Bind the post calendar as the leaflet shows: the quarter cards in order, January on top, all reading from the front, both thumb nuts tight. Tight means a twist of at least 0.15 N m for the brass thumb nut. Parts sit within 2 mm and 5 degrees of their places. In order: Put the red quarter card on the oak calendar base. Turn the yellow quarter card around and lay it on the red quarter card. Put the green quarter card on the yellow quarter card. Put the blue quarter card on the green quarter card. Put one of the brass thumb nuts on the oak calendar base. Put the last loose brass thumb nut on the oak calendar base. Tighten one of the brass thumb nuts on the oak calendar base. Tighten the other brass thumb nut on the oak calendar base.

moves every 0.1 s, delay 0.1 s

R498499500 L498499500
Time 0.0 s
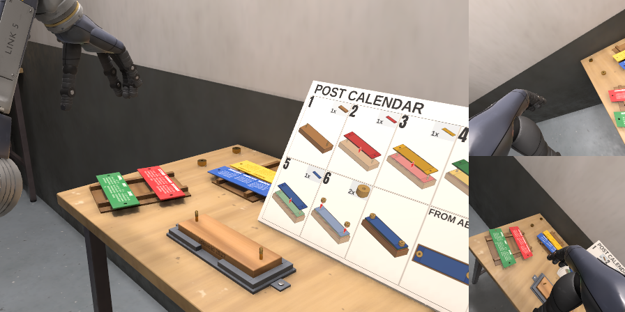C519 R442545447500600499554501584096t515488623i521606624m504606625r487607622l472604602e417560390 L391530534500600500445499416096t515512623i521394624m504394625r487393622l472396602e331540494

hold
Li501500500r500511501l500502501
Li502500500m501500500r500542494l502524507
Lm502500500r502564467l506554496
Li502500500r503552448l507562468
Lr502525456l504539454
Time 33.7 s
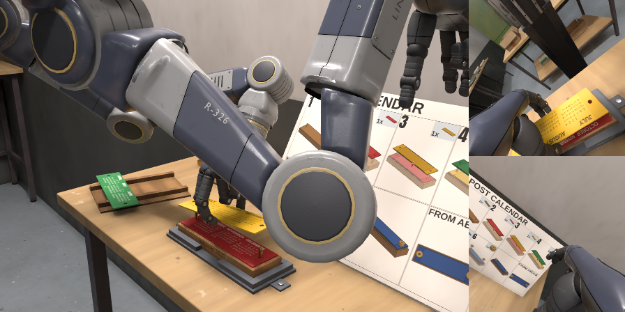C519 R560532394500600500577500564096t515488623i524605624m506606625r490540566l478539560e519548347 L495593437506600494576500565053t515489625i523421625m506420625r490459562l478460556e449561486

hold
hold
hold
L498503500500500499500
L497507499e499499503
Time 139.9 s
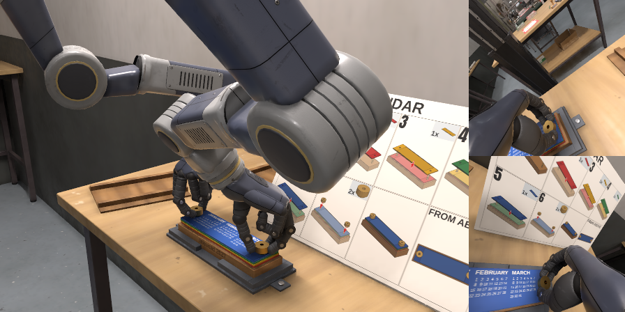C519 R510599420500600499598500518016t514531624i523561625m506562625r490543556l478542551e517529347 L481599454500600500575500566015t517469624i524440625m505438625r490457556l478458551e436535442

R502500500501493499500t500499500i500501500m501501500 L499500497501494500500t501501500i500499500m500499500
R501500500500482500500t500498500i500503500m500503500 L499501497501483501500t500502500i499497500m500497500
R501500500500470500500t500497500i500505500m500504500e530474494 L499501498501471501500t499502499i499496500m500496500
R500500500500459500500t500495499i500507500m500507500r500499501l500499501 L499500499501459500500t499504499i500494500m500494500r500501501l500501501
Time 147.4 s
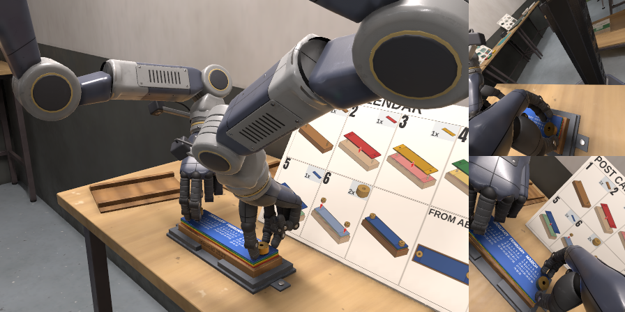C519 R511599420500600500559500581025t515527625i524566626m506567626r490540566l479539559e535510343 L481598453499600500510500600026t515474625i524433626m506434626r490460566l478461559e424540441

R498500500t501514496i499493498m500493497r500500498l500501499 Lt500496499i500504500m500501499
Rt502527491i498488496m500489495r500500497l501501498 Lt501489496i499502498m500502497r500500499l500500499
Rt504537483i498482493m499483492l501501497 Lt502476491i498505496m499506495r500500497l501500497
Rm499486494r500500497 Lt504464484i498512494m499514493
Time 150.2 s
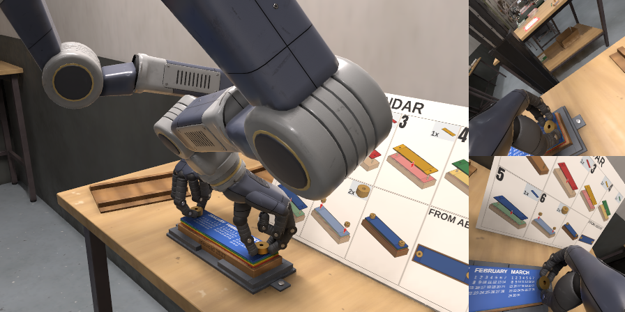C519 R511599420500600499597500524020t507528623i524565624m505562623r490543556l478542551e517529346 L481599454500600500571499570020t522471623i523435624m504437623r490457556l478458551e433536446

R499499500500485500500t506493501i500505501m501507502r500499502l500500503e517487497 L499499499500486500500t495506501m501492502r501503503
R498499499500479500500t508494502r500498506l501498505 L499499499500479500500t494505501i501498501m502494502r500502506l501502505
R498500498500474500500t505498501i500501500m501503501r500499504l500499503 L499499499500473500500t495502501i501499501r500501504l501501504
R498500499500472500500i500501500r500497504l501498505e526473495 L499500499500472500500r500500503
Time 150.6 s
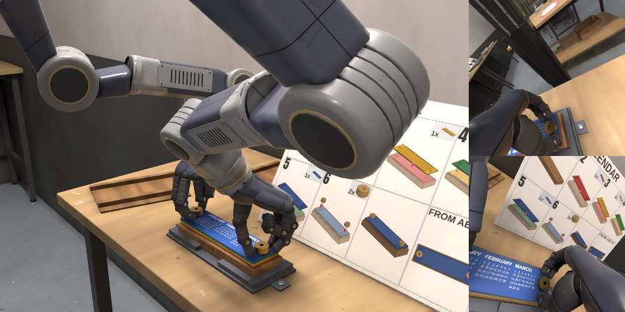C519 R511599420501600499583500555031t515523624i524569625m506569625r490541561l478540555e526522343 L481599454500600500543500590031t516477624i524431625m506431625r490460561l479460555e430537445

R498500499500476500500r500499505 L500500499500476500500r500500505l500501504
R498500499500487500500t500501500 L499500500500487500500l500501504
Rl500500502
Rl500500501 L499499500
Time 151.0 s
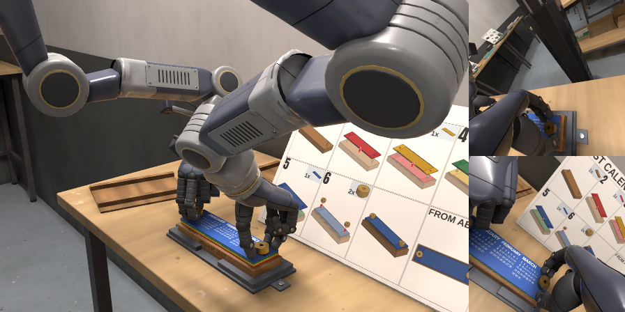C519 R511599420501600500573500569031t515524624i524570625m506569625r490540566l479539560e531516343 L481599454500600500528500596031t516477624i524430626m506431625r490460566l478461559e427539443

hold
hold
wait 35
Rt500501500i500499500m500498500 Lt499498500i500503500m501501500
Rt500509500i500490500m500490500 Lt499489500i500506500m501510500
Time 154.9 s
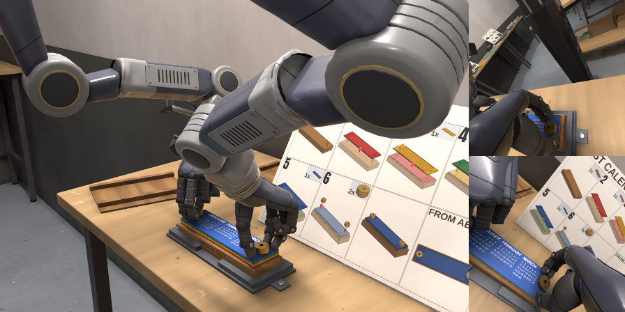C519 R511599420501600500573500568029t515524624i524569625m506568625r490540566l478539560e531516343 L481599454500600500528500596029t515475624i524432626m506431625r490460566l478461559e427539443

R499499500t501508499i499496499m500496499 Li500506500m500511500
Rt502523493i498488497m499489496r500500498l501500497 Lt500495500i500506500m500505500
Rt504535484i497482493m499484492r500500497 L499500499t500495499i500505499m500502499
Rt504535483i498481493m499483492r500500497 Lt502483494i499508497m499508496r500500498l501499499
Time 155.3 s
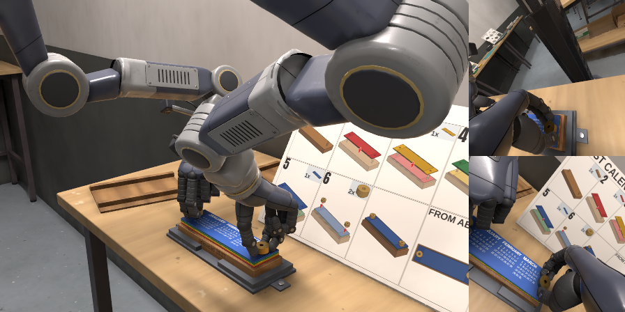C519 R510599420501600499573500568015t515532623i523562624m506562624r490540564l479539558e531516343 L481599454500600500528500596018t515471625i524438626m507438626r490460566l478461559e427539443

Rt505534485r500500497l501500497 Lt503469487i498513494m499514493r500500497l501500497
Rt505534484i497484494r500500497 Lt503466485i498513495m499515493
Lt503463482i497515494m499517492r500500497l501500497
Rm500485493r500500497l500500498 L500499498500500499500t503463482m499518491r500500497
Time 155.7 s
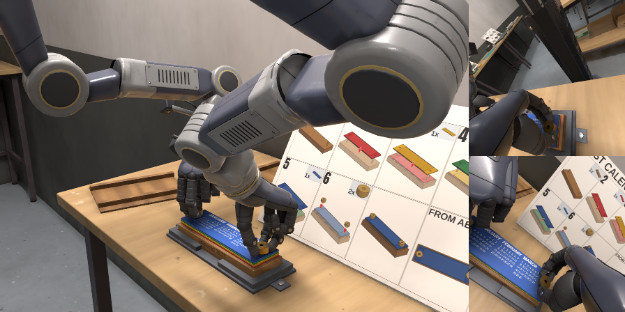C519 R510599420501600499573500568014t514532623i523561624m506561624r490540560l479539555e531516343 L481599454500600500528500596014t516468624i524440624m505439625r490460562l479461556e427539443

R500498500500500501500 L500499498l501499498
R500498501500508501500 L500499498500508499500t503465483r500500497l500500498
R500498501501518500500r500501498l500501498 L501500498500518500500t502466484i498514495m501517492l500500498
R500498501501524500500e480521505 L500500498500524500500t501468485i498513495m501516492r500499497l500500498
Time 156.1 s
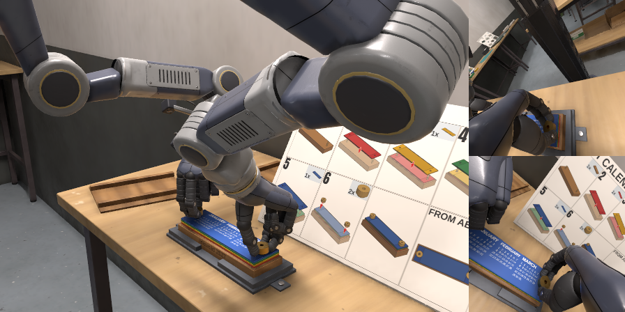C519 R510599420499600500584501555014t512532623i523561624m507562624r490540558l479540552e528519343 L481599454500600501544499590013t519468624i523440625m506439625r490460559l479460554e429538444

R500498501500525500500 L499499498500525500500
R501498501500526499500t510534484i498485494m498483492r500501499l500501499 L499500499500526500500t497470487i498513495m499514493r500499498l500499498
R501497500500526499500 L499500500500526500500t496470487m499514494r500499498
R501497499500518499500t514535483r499501499l500501499 L498500500500518500500t494471487m499513494l500499499
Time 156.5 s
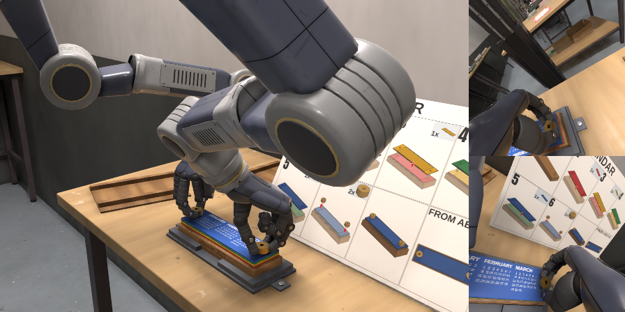C519 R510599421499600500598501522013t508533623i524559624m506563625r490541557l478541551e518529346 L481599454501600500574499568013t520468624i523439625m506439625r490459557l478459551e433535446

R501498498500508499500 Li498512495r499499499l500499499
Rt514534484i497487495r499502499
hold
Rt513531487i497488495m500484492 Lt497474489i498511496r500499500
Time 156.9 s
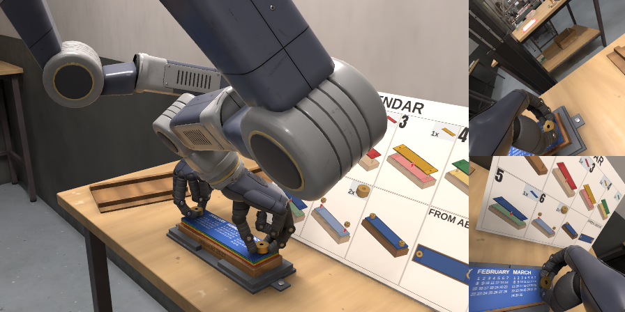C519 R510599421500600500598500518014t510532623i524560624m505562625r490543556l478541551e516530346 L481599454501600500575499566013t520468624i523440624m506439625r490458556l478459551e434535446

Rt506515496i499494498m500493497r500499500 L499500499500501500500t496488496i499505499m500506498
Rt499500500i501500500m500501500 Lt500501500i500499500m500499500r500501500
Rt499499500i500501500m499502500 Lt500502500i500498500m500498500r500501500
Rt500498499i500503500m499503500 Lt500502500i500497500m500497500
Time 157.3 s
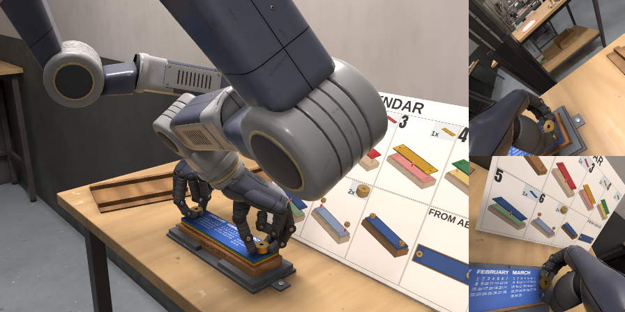C519 R511599420500600500598500518018t509529624i525561625m505564625r490542556l478541551e516530346 L481599454501600500576499565018t520471624i523437625m505438625r490459556l478459551e434535446

Rt500498499i499504500m500504500 Lt500503500i500497500m500496500
Rt502491499i500511500m500510500r500500503l500500502 Lt498510500i500491500m500490500r500500503l500500502
Rt505486501i500512501m501511501r500499504l500499503 Lt496514499i500488500m501487500r500501504l500501503
Rt505489501i500510500r500499508l501498506 Lt496510500r500499505l501502506
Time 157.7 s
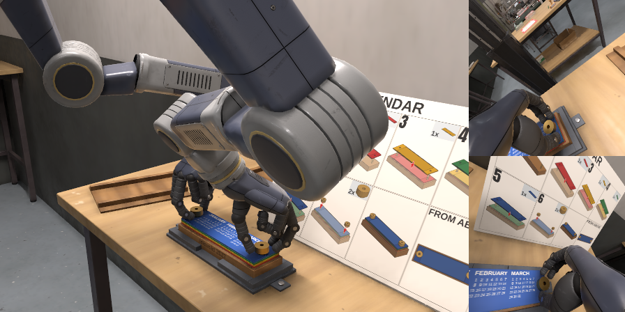C519 R511599420500600500598500518035t511522623i524571625m505573625r490541558l478541552e516530346 L481599454501600500576499565035t519479624i523429625m506429625r490459558l478459552e434535446

Rt503495501i500505500r500499506l500499504 Lt497504500m501495500r500501506l500501504
Rt502500500l500500502 Ll500500502
Rr500500502l500500502 Lt499499500l500500502
Rr500500502 Lr500500502
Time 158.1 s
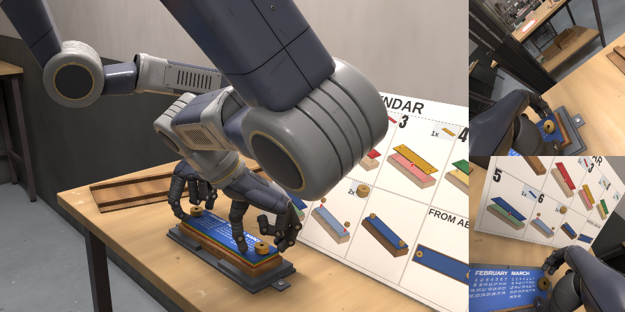C519 R511599420500600500598500518044t515517624i524575625m506576626r490540564l478540556e516530346 L481599454501600500576499565044t516483624i523424625m507424625r490460564l478460556e434535446

R499494500i499501501 L498493499
R499485500l501500502 L498484499l501500502
R499480498e507495499 L498480501r500500501e494499511
R500481496 L497481501e491496526
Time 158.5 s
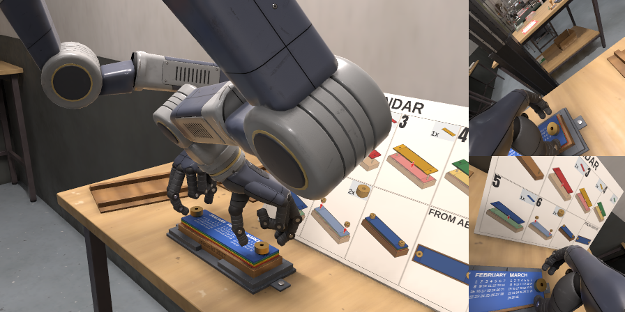C519 R511593420500600500598500518044t515517624i523577626m506576626r490540566l479540559e517529346 L481594454501600500576499565044t516483624i523424625m507424625r490460566l479460559e432535448

R501482495l500499501 L495482501e489493533
R501482494 L493483502e489491532
R501480487 L487481504l500501500e485488534
R503477479 L479478505e478486537
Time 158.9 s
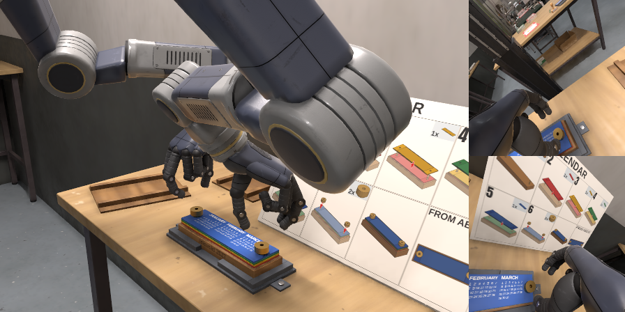C519 R512584416500600500598500518044t515517624i523577626m506576626r490540566l478539560e521526343 L477584456501600501576499565044t516483624i523424625m507424625r490460566l479461559e426532462

R504475474 L473477506e474485536
R504474470 L470475508e473483535
R504475469 L470475510e473481532
R503481476 L476481509e480484523
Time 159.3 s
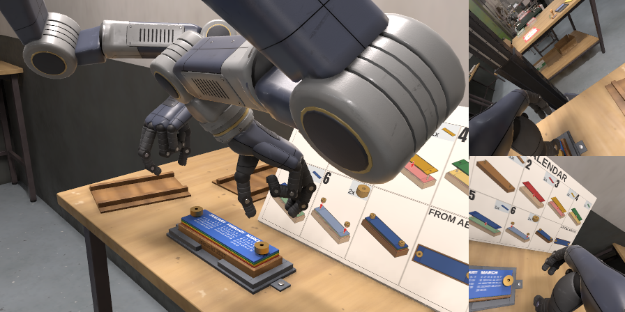C519 R514573403500600500598500518044t515517624i523577626m506576626r490540566l478539560e526519332 L464574459501600501576499565044t516483624i523424625m507424625r490460566l479461559e414525477

R502488485 L485488506e489488514
R501495493 L493494503
R500499497
L500499500
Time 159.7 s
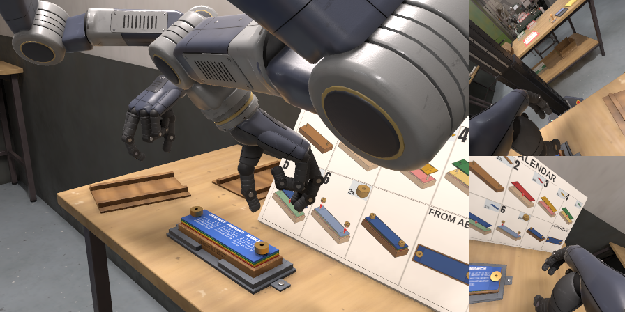C519 R514571400500600500598500518044t515517624i523577626m506576626r490540566l478539560e527517328 L462572461501600500576499565044t516483624i523424625m507424625r490460566l479461559e410522480

hold
hold
hold
hold
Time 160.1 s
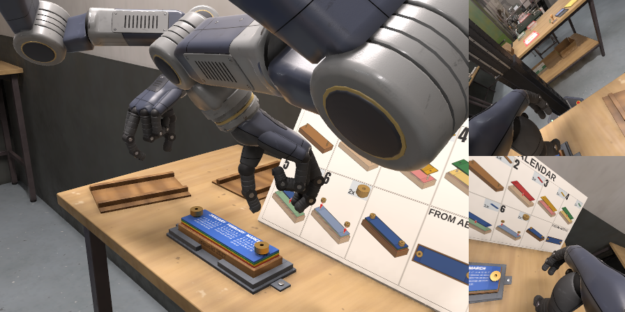C519 R514571400500600500598500518044t515517624i523577626m506576626r490540566l478539560e527517328 L462572461501600500576499565044t516483624i523424625m507424625r490460566l479461559e410522481

hold
hold
hold
hold
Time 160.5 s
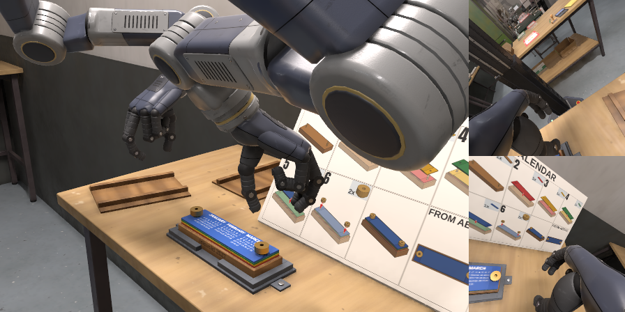C519 R514571400500600500598500518044t515517624i523577626m506576626r490540566l478539560e527517328 L462572461501600500576499565044t516483624i523424625m507424625r490460566l479461559e410522481

done
